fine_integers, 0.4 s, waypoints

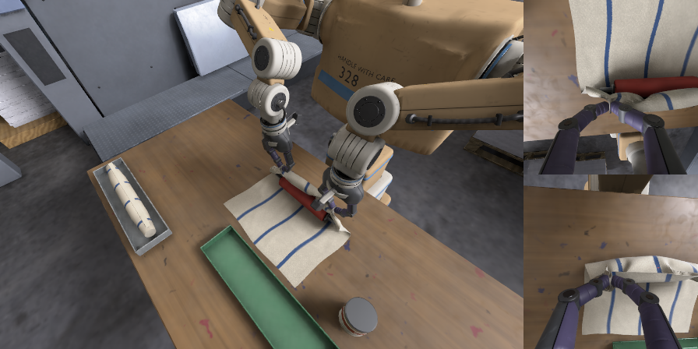R 366 -54 83, -13 6 -99, 1 100 6, 0, tips 0 -8 146, 0 7 146. L 367 130 82, -13 -6 -99, 0 -100 6, 0, tips 0 7 144, 0 -9 144. Base. Camera 684 265 596, -38 -51 -77, -75 66 -6
36631,-5428,8322,-153,-30101,-956,0,0,-799,14563,0,662,14615,36664,12974,8168,30701,8,-2012,0,0,675,14397,0,-889,14429,0,0,0

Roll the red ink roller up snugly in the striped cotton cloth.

36957,-5429,8104,-137,-30051,-1088,0,0,1718,13083,0,-2934,12136,37071,13000,7975,30689,-3,-2047,0,0,-1429,13184,0,2304,12428,3,-2,-1
